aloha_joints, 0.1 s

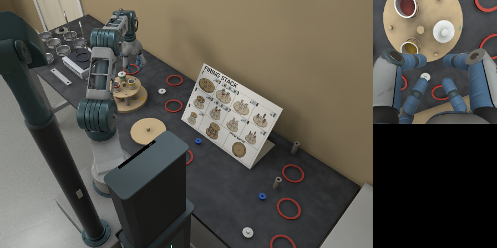R joints 26 26 47 62 0 70 22, 519 -464 933, 0 0 -100, 29 -96 0, 45, tips 0 -32 157, 32 0 157, 0 32 157, -32 0 157. Torso joints 594. Base. Camera -548 265 1907, 47 -48 -74, -72 -70 0
[0.447, 0.458, 0.825, 1.090, -0.004, 1.225, 0.380, 0.28, 0.000, -0.032, 0.157, 0.032, 0.000, 0.157, 0.000, 0.032, 0.157, -0.032, 0.000, 0.157, 0.594, 0.000, 0.000, 0.000]

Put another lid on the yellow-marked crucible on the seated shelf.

[0.507, 0.475, 0.863, 1.093, -0.004, 1.184, 0.269, 0.28, 0.000, -0.032, 0.158, 0.033, 0.000, 0.157, 0.000, 0.032, 0.157, -0.032, 0.000, 0.157, 0.594, 0.000, 0.000, 0.000]
